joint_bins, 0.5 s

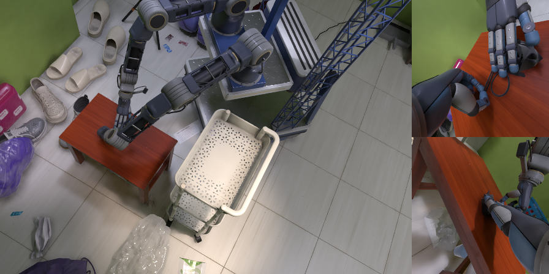R joints -8 83 10 80 -72 -23 17, 726 101 334, 6 4 -100, 43 90 6, 25, tips 46 87 62, 23 120 81, 4 130 85, -15 121 82. L joints 21 92 13 46 37 42 -109, 824 201 352, 0 -1 -100, -50 86 0, 0, tips 15 -32 91, 16 -43 92, 5 -37 54, -8 -36 48. Torso joints 256. Camera 794 878 1842, -25 -35 -90, -95 28 16

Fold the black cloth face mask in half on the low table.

128 128 128 128 128 128 128 72 128 128 128 127 128 128 128 128 128 128 129 127 130 129 127 126 128 127 130 0 128 128 128 128 128 128 128 128 128 128 128 128 128
